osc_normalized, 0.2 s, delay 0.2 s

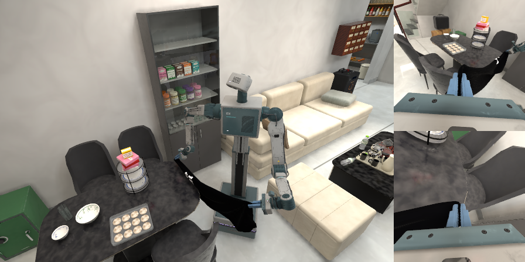R 62 -626 839, 6 -77 -63, -71 -48 52, 5. L 662 130 1119, 3 -93 -37, -100 -3 -1, 6. Camera 1448 114 2162, -79 -28 -55, -28 96 -8

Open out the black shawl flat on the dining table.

[-0.078, 0.132, -0.011, -0.024, -0.002, -0.006, 1.00, -0.063, 0.162, -0.005, 0.017, 0.001, -0.047, 0.88]
